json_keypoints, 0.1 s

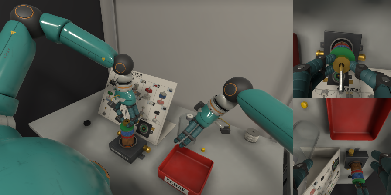R 467 -166 161, 3 50 -86, -100 5 0, 110, tips 0 -65 145, 12 62 147, -12 63 147. L 412 65 157, -1 0 -100, 9 100 0, 23, tips 0 21 145, 12 -19 146, -12 -20 147. Base. Camera 0 -261 563, 76 43 -50, 49 -87 0
{"right": {"points": [464.0, -226.2, 264.8, 532.4, -169.1, 161.3, 402.3, -162.9, 160.7], "thumb": [0.0, -64.5, 145.2], "index": [11.5, 62.4, 146.8], "middle": [-11.5, 63.1, 146.6]}, "left": {"points": [413.6, 64.6, 276.6, 414.2, 86.3, 156.6, 410.2, 43.4, 156.6], "thumb": [0.0, 20.8, 144.8], "index": [11.5, -18.5, 146.2], "middle": [-11.5, -20.0, 146.6]}, "base": [0.0, 0.0, 0.000]}

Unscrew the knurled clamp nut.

{"right": {"points": [464.4, -226.0, 264.5, 532.9, -168.9, 161.1, 402.6, -162.6, 160.5], "thumb": [0.0, -65.2, 145.1], "index": [11.5, 62.8, 146.7], "middle": [-11.5, 63.4, 146.5]}, "left": {"points": [414.1, 65.1, 275.7, 414.0, 79.8, 155.7, 411.2, 51.6, 155.6], "thumb": [0.0, 5.6, 139.0], "index": [11.5, -6.5, 142.2], "middle": [-11.5, -6.1, 141.8]}, "base": [0.0, -0.1, 0.000]}
